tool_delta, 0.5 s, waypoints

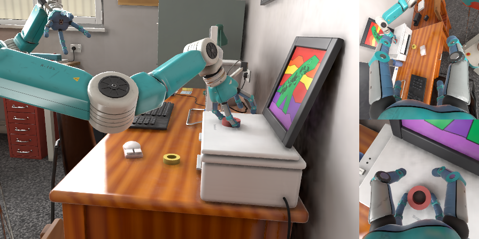R 177 219 840, 56 79 24, -24 44 -87, 68, tips 0 -42 123, 42 0 123, 0 40 123, -40 0 123. L -391 24 1109, 53 55 -65, -78 2 -62, 126, tips 0 73 123, 73 0 123, 0 -73 123, -73 0 123. Camera 384, 1 28 96, 100 -4 0

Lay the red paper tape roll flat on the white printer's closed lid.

R503497499500500500523t500488500i513500500m500512500r489500500 L500499500
